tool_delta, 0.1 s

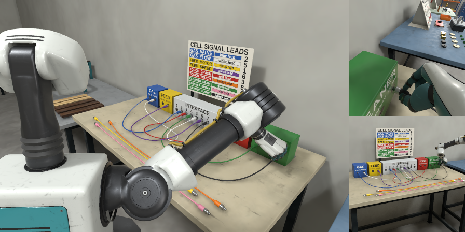R 424 529 775, 36 87 34, 69 0 -73, 1, tips 16 35 124, 16 58 125, 6 45 62, -10 43 56, -22 41 51. Base. Camera 587, 0 42 91, 100 -1 0

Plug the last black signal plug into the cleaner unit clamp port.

R503502500500500500499t503522492i504478490m500500500r500500500l500500500 B500500500
